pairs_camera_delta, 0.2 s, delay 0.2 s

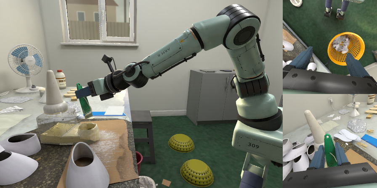R -214 -3 576, -88 24 41, 38 -16 91, 31. L 336 -150 219, -2 96 27, 78 18 -60, 94. Camera 362, 2 -96 -27

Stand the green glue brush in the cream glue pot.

R: position x=-7 y=+8 z=-6 rotation rx=+5.1 ry=-6.3 rz=+3.3 grip=-5 | L: position x=+0 y=+0 z=+0
